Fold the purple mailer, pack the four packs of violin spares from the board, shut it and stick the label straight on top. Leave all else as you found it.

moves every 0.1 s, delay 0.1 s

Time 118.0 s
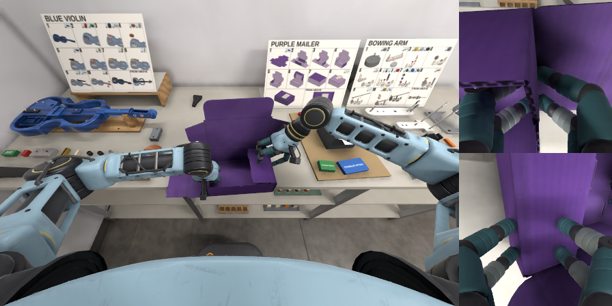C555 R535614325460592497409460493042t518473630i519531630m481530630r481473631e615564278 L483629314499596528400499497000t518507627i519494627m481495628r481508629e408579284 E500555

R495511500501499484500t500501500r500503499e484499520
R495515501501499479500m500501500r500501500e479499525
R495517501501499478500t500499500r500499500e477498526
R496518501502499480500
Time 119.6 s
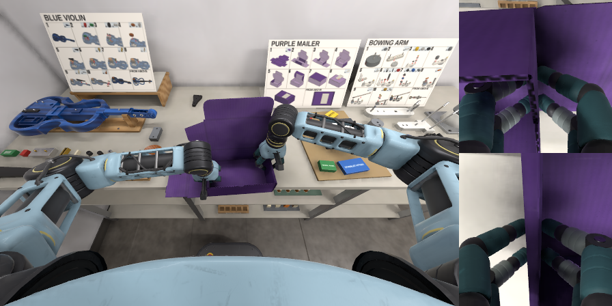C555 R537625325500600500400500491008t518488628i519512628m481512628r481488628e604564289 L483628313499596527400500497000t518507628i519494627m481495628r481508629e409579284 E500555

Rt500508498i500491497m500490497r500514495
Rt500506498i500492497m500492497r500512495 L500502499m500525483
R499499499t500502500i500497499m500497499r500506498 L500506498501501500500
R500499499t500505498i500492497m500492497r500511495 L499509498
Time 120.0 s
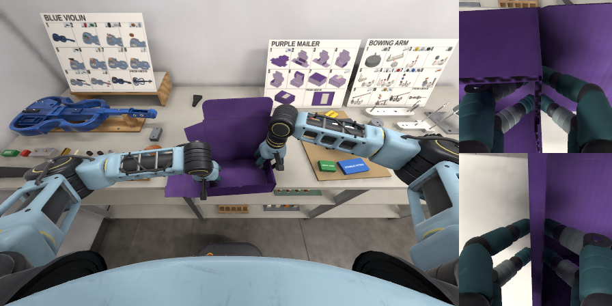C555 R538624325500600500400500491005t518490628i519511628m481511628r481490628e605564289 L483629313499596528400500497000t518507628i519494627m481495628r481508629e409579284 E500555

Rt500507497i500488495m500488495r500515493 L499509498501501500500
Rt500511495i500483492m500483492r500520490
Rt500511495i500482491m500482491r500520489
R500500500499500503500t500511494i500481490m500481490r500521488
R501500499499500510500t500512494i500480489m500480489r500522487
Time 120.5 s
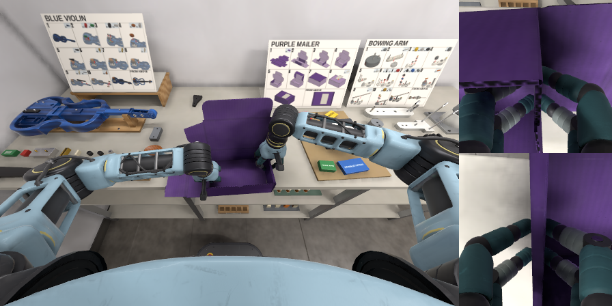C555 R538625325500600500400500491004t518491628i519511628m481511628r481491628e605564289 L483629314499596528400500497000t518507628i519494627m481495628r481508629e408579284 E500555

R501500500499500514500i500479489m500479489
R501499499499500512500t500513493i500478488m500478488r500524485
Ri500477487m500477487
Rt500514492i500475485m500475485r500525484
